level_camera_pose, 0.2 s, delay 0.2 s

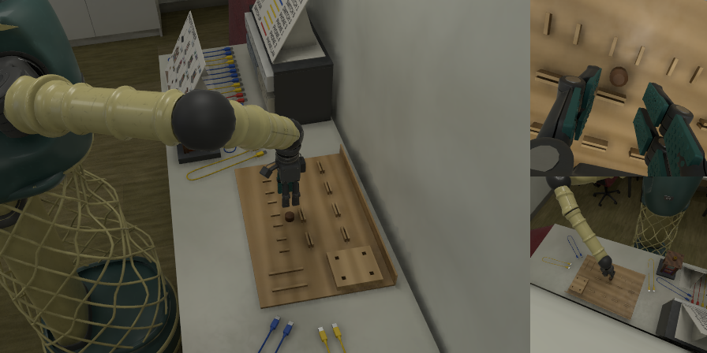R 17 1129 1084, 0 100 -1, -20 1 98, 48. Base. Camera 2068, -3 70 72, 100 5 0
R504782521500600499480501598048 B500500500

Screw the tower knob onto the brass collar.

R504787521500600499480501598048
